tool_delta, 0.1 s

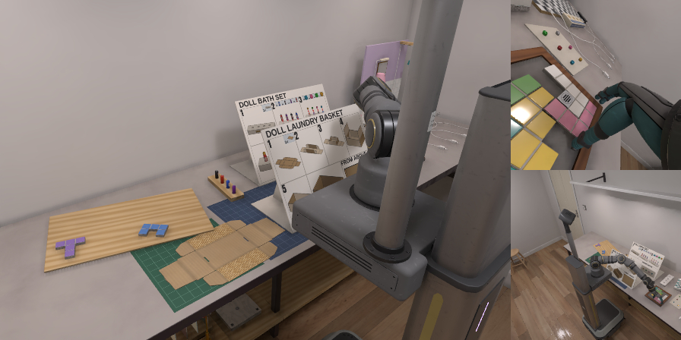R 620 604 1295, 7 100 5, 81 -9 58, 80, tips 13 -7 104, 18 85 105, 3 85 105. Base. Camera 636, 1 46 89, 100 -1 0

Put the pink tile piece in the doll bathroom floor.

R500504500500500500499t500501500i500499500m500500500 B500500500
